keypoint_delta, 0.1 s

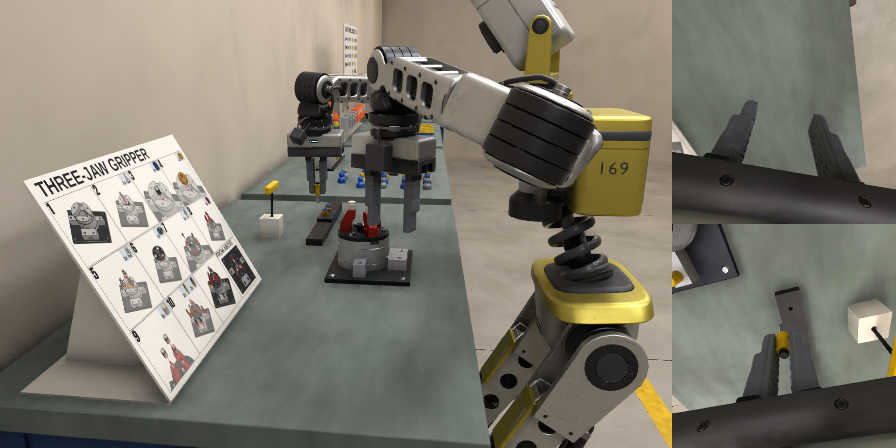R -40 269 1300, 2 99 14, -99 0 14, 11. L 78 228 868, 0 100 0, 79 0 -62, 50. Base. Camera 1257, 0 26 97, 100 0 0

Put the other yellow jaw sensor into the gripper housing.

R495497457489500502511500498 L500500500503501497496501503
